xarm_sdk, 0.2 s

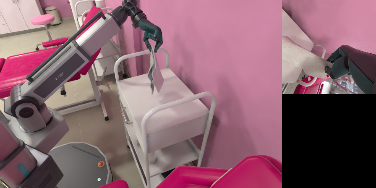R 439 -484 1058, -67 -22 -71, 35 -94 -3, 4, tips 14 40 120, 23 60 122, 7 60 123, -8 28 64, -17 31 56. Camera -300 -795 1453, 68 36 -63, 42 -90 -7
arm.set_servo_cartesian([439.0, -483.7, 1057.5, -177.4, 44.8, 22.3])
arm.set_gripper_position(39)
arm.move_thumb(14.4, 40.4, 120.3)
arm.move_index(22.9, 59.9, 122.3)
arm.move_middle(7.3, 59.5, 123.1)
arm.move_ring(-7.7, 28.4, 64.0)
arm.move_little(-17.0, 31.1, 56.4)

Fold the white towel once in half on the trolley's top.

arm.set_servo_cartesian([442.3, -448.1, 1053.4, -179.3, 44.4, 19.4])
arm.set_gripper_position(0)
arm.move_thumb(17.0, 53.8, 115.0)
arm.move_index(21.9, 53.2, 120.9)
arm.move_middle(6.0, 49.5, 118.5)
arm.move_ring(-7.9, 28.5, 62.6)
arm.move_little(-16.5, 31.2, 57.0)
